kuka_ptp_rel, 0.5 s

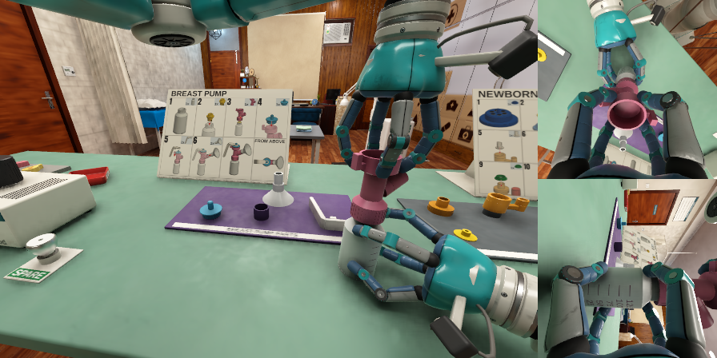R joints 25 12 -38 84 104 -38 -34, 436 80 55, 17 98 -5, 70 -9 70, 65, tips 0 -43 122, 36 0 123, 0 35 123, -42 0 122. L joints 85 37 -67 98 -89 95 -81, 437 87 174, -1 1 -100, -93 -37 1, 41, tips 0 27 123, 28 0 123, 0 -28 123, -27 0 123. Torso joints 452. Base. Head 36 23. Camera 152 54 255, 75 53 -39, 58 -81 0

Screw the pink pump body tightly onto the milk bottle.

R: GRIP(49.8)
L: PTP_REL {A1 -0.17, A2 -0.15, A3 0.15, A4 -0.07, A5 -0.29, A6 -0.01, A7 -59.12}
L: GRIP(26.2)
